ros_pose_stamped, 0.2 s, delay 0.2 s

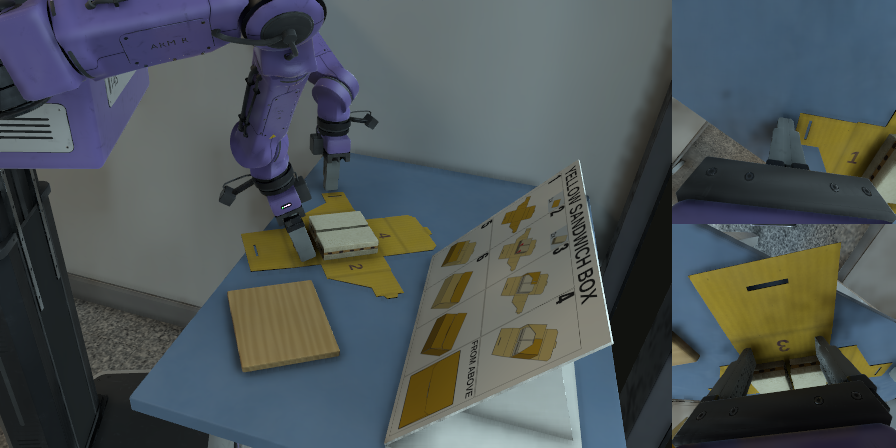R 393 21 18, 34 7 -94, -19 98 0, 84. L 466 239 15, 0 1 -100, 20 -98 -1, 0. Base. Camera 349 -844 592, 10 84 -53, 99 -9 5
right_pose: {position: {x: 0.3926, y: 0.0207, z: 0.0176}, orientation: {x: -0.096, y: 0.980, z: 0.017, w: 0.175}}
right_gripper: {position: 0.0836}
left_pose: {position: {x: 0.4663, y: 0.2391, z: 0.0151}, orientation: {x: -0.995, y: -0.099, z: -0.001, w: 0.004}}
left_gripper: {position: 0.0000}
base: {forward: 0.0000, left: 0.0000, turn_left: 0.000}

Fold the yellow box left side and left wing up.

right_pose: {position: {x: 0.3927, y: 0.0208, z: 0.0116}, orientation: {x: -0.096, y: 0.980, z: 0.017, w: 0.172}}
left_pose: {position: {x: 0.4690, y: 0.2291, z: 0.0099}, orientation: {x: -0.995, y: -0.099, z: -0.002, w: 0.004}}
